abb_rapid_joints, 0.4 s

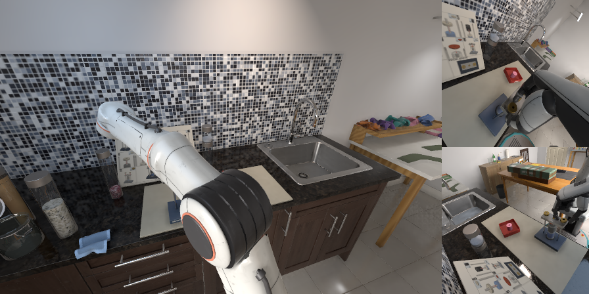R joints -32 22 69 -75 115 59, 629 191 198, 0 0 -100, 41 -91 0, 20, tips 22 37 177, 22 97 178, 10 61 97, -14 58 88, -31 56 78. Torso joints 430. Camera 31 137 618, 86 -20 -46, -23 -97 0
MoveAbsJ [-31.6,21.8,69.1,-74.9,114.7,58.8], vmax, fine, tool0;
g_MoveTo 20.1;
Set_thumb [21.9,37.4,176.6];
Set_index [21.6,96.9,178.4];
Set_middle [9.7,60.7,97.3];
Set_ring [-14.3,57.7,87.5];
Set_little [-30.5,56.3,78.3];
Set_torso [430.0];

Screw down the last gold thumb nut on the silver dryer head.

MoveAbsJ [-31.1,16.7,76.2,-69.0,102.2,56.1], vmax, fine, tool0;
g_MoveTo 20.4;
Set_thumb [20.9,37.2,176.6];
Set_index [21.6,97.0,178.4];
Set_middle [8.8,61.6,104.0];
Set_ring [-14.1,57.3,92.8];
Set_little [-30.1,55.6,84.8];
